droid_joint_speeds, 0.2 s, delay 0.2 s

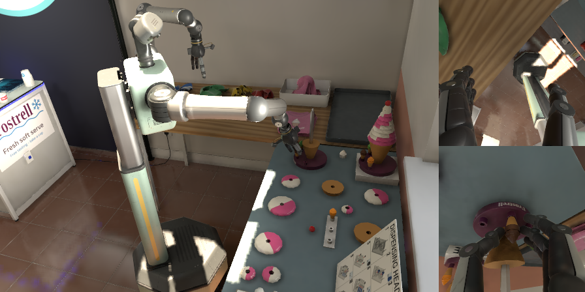R joints 90 32 -116 85 -46 -16 49, 674 -179 850, 42 6 -91, -6 100 4, 25, tips 0 -22 145, 23 29 147, 0 21 148, -23 29 147. L joints 168 60 -139 136 -84 39 -118, 347 321 1158, 0 0 -100, 0 -100 0, 126, tips 0 76 145, 23 -74 147, 0 -74 147, -23 -74 147. Torso joints 756. Base. Camera -37 -1520 1902, 19 81 -55, 95 -29 -10

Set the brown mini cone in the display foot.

[0.02, 0.02, 0.01, 0.02, -0.02, 0.00, 0.01, 0.67, 0.000, -0.039, 0.000, 0.000, 0.025, 0.000, 0.000, 0.037, -0.005, 0.000, 0.025, 0.000, 0.00, 0.00, 0.00, 0.00, 0.00, 0.00, 0.00, 0.00, 0.000, 0.000, 0.000, 0.000, 0.000, 0.000, 0.000, 0.000, 0.000, 0.000, 0.000, 0.000, 0.000, 0.000, 0.000, 0.00]
